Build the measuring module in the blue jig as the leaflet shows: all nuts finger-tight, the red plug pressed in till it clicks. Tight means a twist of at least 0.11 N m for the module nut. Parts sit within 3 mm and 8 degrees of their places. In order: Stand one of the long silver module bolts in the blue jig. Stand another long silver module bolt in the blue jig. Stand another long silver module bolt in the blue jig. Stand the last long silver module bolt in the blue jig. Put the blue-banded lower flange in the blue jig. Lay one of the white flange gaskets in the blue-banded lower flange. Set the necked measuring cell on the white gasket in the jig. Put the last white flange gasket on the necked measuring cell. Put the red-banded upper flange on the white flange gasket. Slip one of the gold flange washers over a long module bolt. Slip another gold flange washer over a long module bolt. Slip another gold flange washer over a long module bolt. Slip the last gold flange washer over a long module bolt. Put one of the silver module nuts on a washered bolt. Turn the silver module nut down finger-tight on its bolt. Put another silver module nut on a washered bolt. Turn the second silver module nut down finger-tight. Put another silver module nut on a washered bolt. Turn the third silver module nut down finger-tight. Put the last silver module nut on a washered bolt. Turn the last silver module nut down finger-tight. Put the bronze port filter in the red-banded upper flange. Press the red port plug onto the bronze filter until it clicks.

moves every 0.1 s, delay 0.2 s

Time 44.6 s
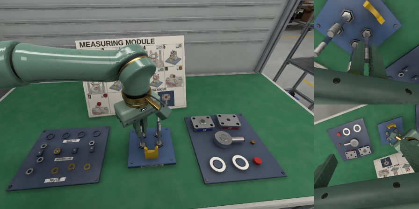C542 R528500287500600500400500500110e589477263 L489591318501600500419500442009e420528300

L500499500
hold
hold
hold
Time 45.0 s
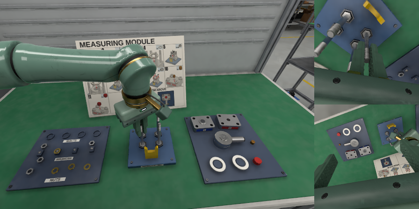C542 R528500287500600500400500500110e589477263 L489591318500600500419500442009e420528300

hold
hold
L499500499500500500521
hold
hold
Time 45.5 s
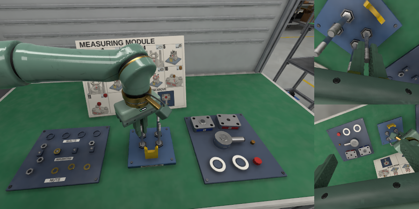C542 R528500287500600500400500500110e589477263 L489591318500600500419500442013e420528300

hold
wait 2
L500494500
L500488500
L500480500501500500500
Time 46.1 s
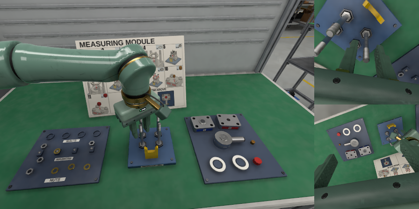C542 R528500287500600500400500500110e589477263 L488591318500600500419500442030e419528300

L499474500
L498470500
L496469500
L487473500500501500500
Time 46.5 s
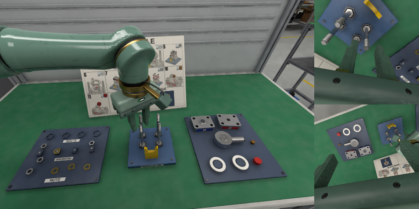C542 R528500287500600500400500500110e589477263 L488582318501600501419501442030e419523299

L477480501
L468488503
L463493504
L460496504
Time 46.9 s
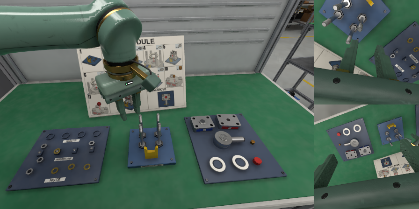C542 R528500287500600500400500500110e589477263 L481572319501600501418501442030e414517296

L457496504
L455496504
L455496504
L456496504
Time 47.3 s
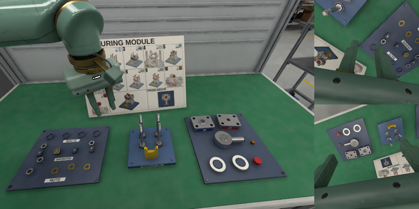C542 R528500287500600500400500500110e589477263 L463570321501600501418501442030e401516289

L458496504
L464496504
L472497504
L480497503
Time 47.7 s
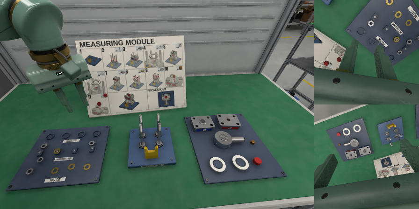C542 R528500287500600500400500500110e589477263 L445568323501600501418502442030e389517279

L487498502
L494499501500500500500
hold
hold
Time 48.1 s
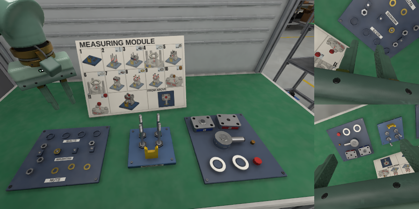C542 R528500287500600500400500500110e589477263 L437568324501600501418501442030e385517275

hold
R501503502500502500500
R502507505500505500500
R503513509500508500500
R504518513500510500495
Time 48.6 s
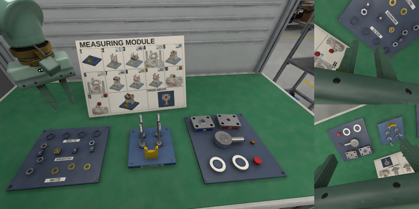C542 R529501288500600500400500502110e589477263 L437568324501600501418501442030e384517275

R505523517500513500500
R506527520500515500500
R506529521500517500500
R506530522500518500495
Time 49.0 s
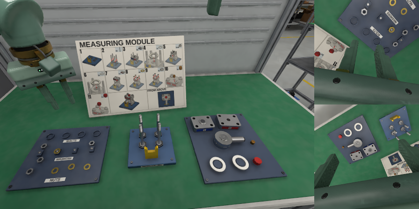C542 R530509294500600500402500519105e592481268 L437568324501600501418501442030e384517275

R507531523501518500500
R507531523501518500500
R507531522500518500500
R506531522500518500495
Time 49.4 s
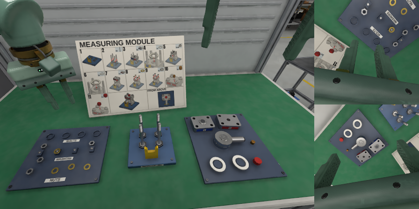C542 R533523304500600500410500544100e596489275 L437568324501600501418501442030e384517275

R506531522500517500500
R506530522501517500500
R507530522501518500500
R507531523501518500495
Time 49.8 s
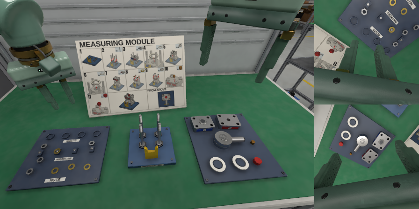C542 R536536314500600499425501566095e598497280 L437568324501600501418501442030e384517275

R507531523500518500500
R507532523500518500500
R507532522501518500500
R507531522501518500495
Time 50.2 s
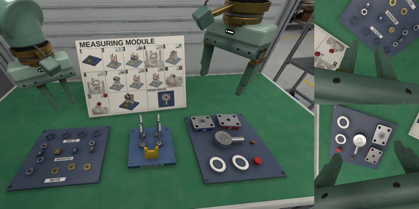C542 R539550324500600499446501584090e599505285 L437568324501600501418501442030e384517275

R507531522501517500500
R507533521501517500500
R506537520501516500500
R504541519500514501497
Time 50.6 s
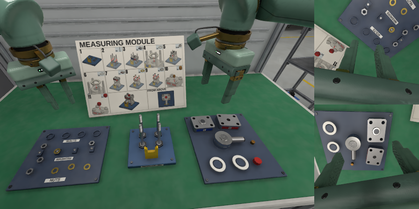C542 R542564334500600500470500595085e599513290 L437568324501600501418501442030e384517275

R503543514500511500500
R502543508501507500500
R501537503501503500500
R500530500
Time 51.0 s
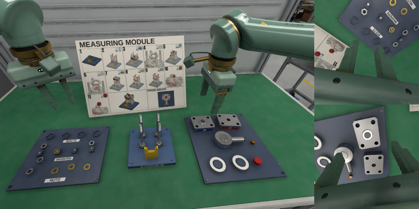C542 R544582342500600499489501599082e598524294 L437568324501600501418501442030e384517275

R500521500
R500513500
R501506500
hold
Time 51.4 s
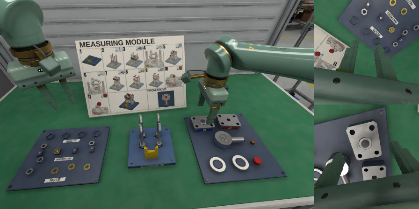C542 R544594342500600500491500600082e599531295 L437568324501600501418501442030e384517275

R500499499
hold
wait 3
R500499499
hold
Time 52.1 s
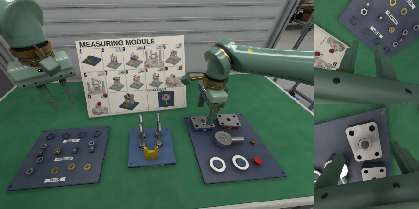C542 R544595342500600500491500600082e599532295 L437568324501600501418501442030e384517275

hold
R501504498500500500497
R501509497500500500494
R501512498
R500514498
R500515498
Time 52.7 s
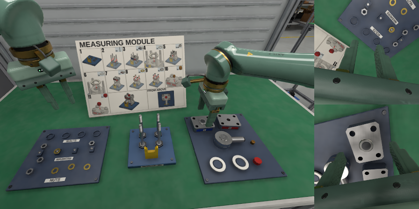C542 R544598342500600500491500600076e599533295 L437568324501600501418501442030e384517275

R501514499
R501512499
R500509499500500500503
hold
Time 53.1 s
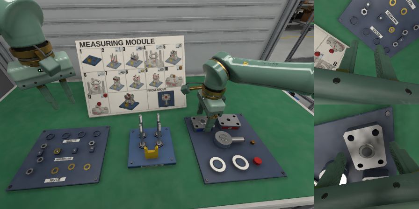C542 R545604341500600500491500600076e599537295 L437568324501600501418501442030e384517275

R500501500
R500500500501500500495
hold
hold
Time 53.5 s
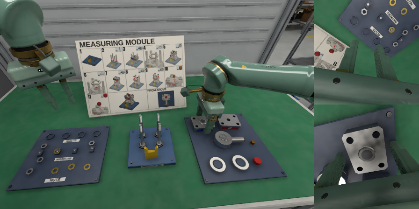C542 R544606341500600500491500600079e599538295 L437568324501600501418501442030e384517275

hold
hold
R500499499500500500460
R500499499500500500460
R500499499500500500490
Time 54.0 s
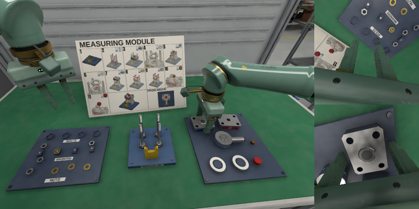C542 R544606341500600501491499600061e599538295 L437568324501600501418501442030e384517275

R500499499500500500490
R500499499500500500490
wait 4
R500494500
R500487500
R499476500
R499468499
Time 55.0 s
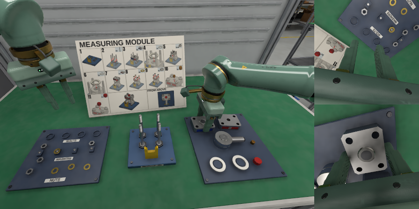C542 R544606341500600500490500600060e599538295 L437568324501600501418501442030e384517275

R500461499
R501459499
R500458499
R498459499
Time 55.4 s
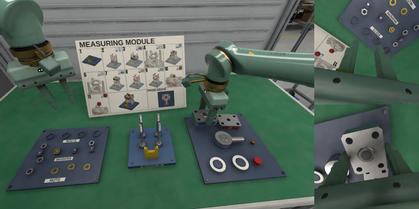C542 R544594341500600500490500600060e600531294 L437568324501600501418501442030e384517274

R491460497500501501500
R481463494
R469473489500500500500
R459484484
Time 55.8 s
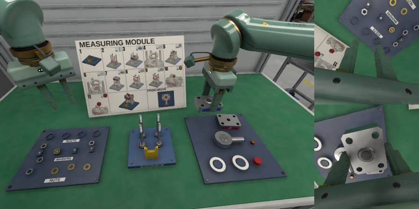C542 R543578341499600500491500600060e598523293 L437568324501600501418501442030e384517274

R454492482
R454495483
R454497483
R454498483
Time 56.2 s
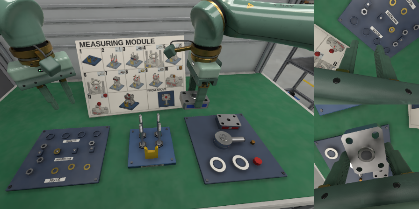C542 R527571335500600500491500600060e589518296 L437568324501600501418501442030e384517274

R458499484
R464499486e473505506
R472498488e477505505
R478498490e483502502
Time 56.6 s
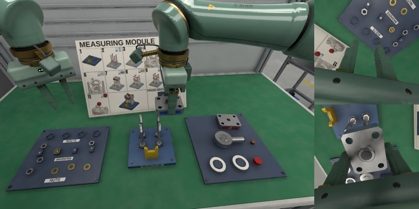C542 R508571328500600500491500600060e575518300 L437568324501600501418501442030e384517274

R484502493e487502502
R489505495e491504502
R495509497e496507502
R497506500e498504501
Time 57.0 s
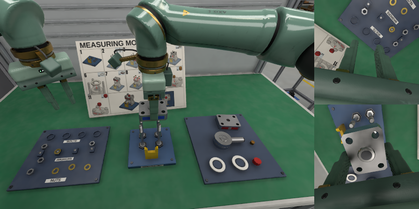C542 R497572324499600500491500600060e567520302 L437568324501600501418502442030e384517275

R500504498e499503501
hold
hold
R500497499
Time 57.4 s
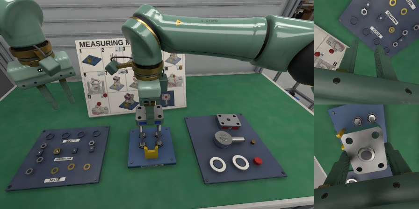C542 R497576323500600500490500600060e567523302 L438568323501600501419501442030e386517273

hold
hold
R499498499
R499499499
hold
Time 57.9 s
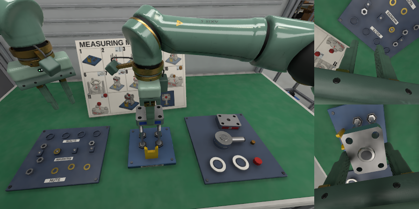C542 R496576324499600500491500600060e565523302 L437568324501600501418501442030e384517274

R500499499
R500499499
R500499500
hold
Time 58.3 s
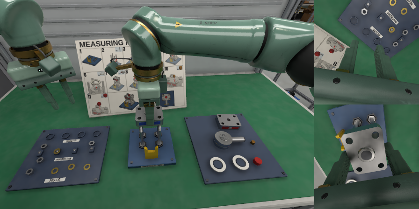C542 R495577324499600500491500600060e565523302 L437568324501600501418501442030e384517274

R500498499
R500499499
R500499499
R500499499
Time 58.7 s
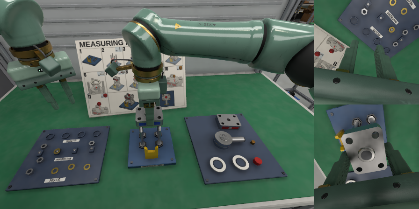C542 R495577324499600500491500600060e565523303 L437568324501600501418501442030e384517274

R500500498
R500500498
R500500499
R500501500
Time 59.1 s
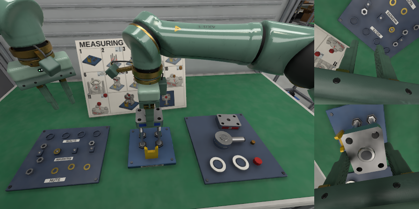C542 R495579324499600500491500600060e565524303 L437568324501600501418501442030e384517274

R500502499
R500503498
R501503499
R501503499
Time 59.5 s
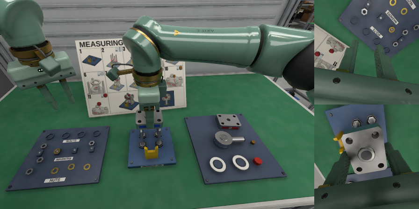C542 R495580324499600500491500600060e565525303 L437568324501600501418501442030e384517274

R500503499
R500503499
R500503500
R500503500
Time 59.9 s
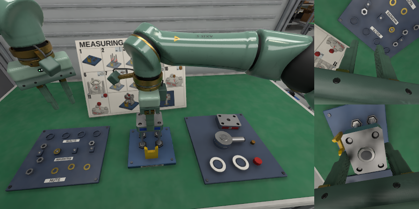C542 R495583324499600500491500600060e565527303 L437568324501600501418501442030e384517274

R500503499
R500502499
R500502499
R500502499
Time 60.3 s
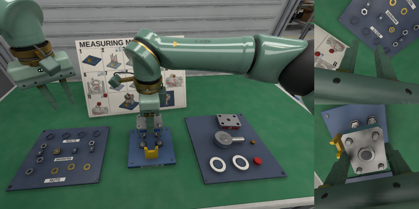C542 R495586324499600500491500600060e565528304 L437568324501600501418501442030e384517274

R501502499
R500502499
R500502499
R500502499
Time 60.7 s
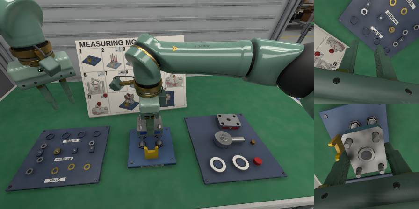C542 R495588324500600500491500600060e565530304 L437568324501600501418501442030e384517274

R500503499
R500503499
R500503498
R500503498
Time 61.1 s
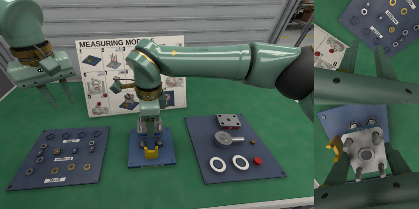C542 R495590324499600500491500600060e565531304 L437568324501600501418501442030e384517274

R500503499
R500502499
R500502499
R500503499
